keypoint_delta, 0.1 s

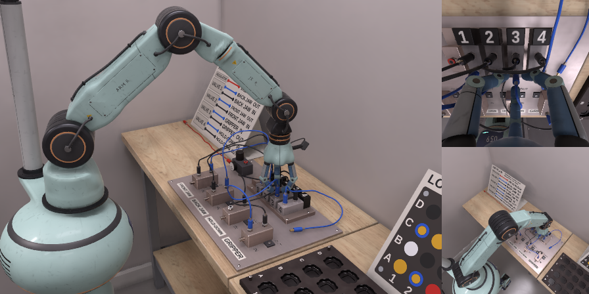R 157 675 1111, 0 100 0, -6 0 -100, 26, tips 0 -21 147, 19 10 147, -18 10 146. Camera 755, -1 44 90, 100 2 0

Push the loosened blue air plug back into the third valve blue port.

R500500500500500504500501495t500500500i500500500m500500500
